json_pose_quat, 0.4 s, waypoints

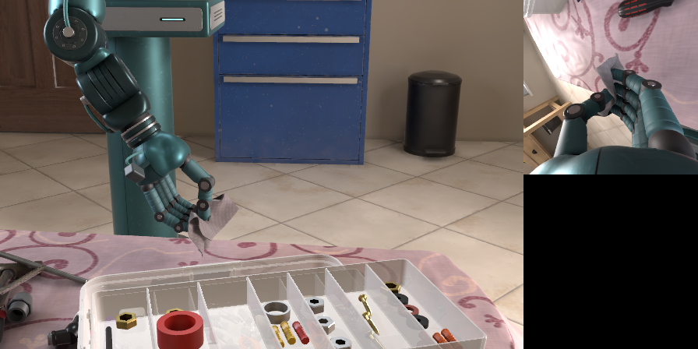R 623 250 499, 6 56 -83, -10 -82 -56, 0, tips 0 -6 142, 35 6 145, 12 8 146, -12 8 146, -35 6 145. Camera 1595 414 886, -95 -6 -31, -7 100 0
{"arm": {"position": [0.623, 0.250, 0.499], "rotation": [0.294, -0.954, 0.056, -0.016], "gripper": 0.000, "thumb": [0.000, -0.006, 0.142], "index": [0.035, 0.006, 0.145], "middle": [0.012, 0.008, 0.146], "ring": [-0.012, 0.008, 0.146], "little": [-0.035, 0.006, 0.145]}}

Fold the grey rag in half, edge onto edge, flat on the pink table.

{"arm": {"position": [0.625, 0.271, 0.491], "rotation": [0.405, -0.913, 0.050, -0.020], "thumb": [0.000, -0.004, 0.141], "middle": [0.012, 0.007, 0.146], "ring": [-0.012, 0.006, 0.145]}}
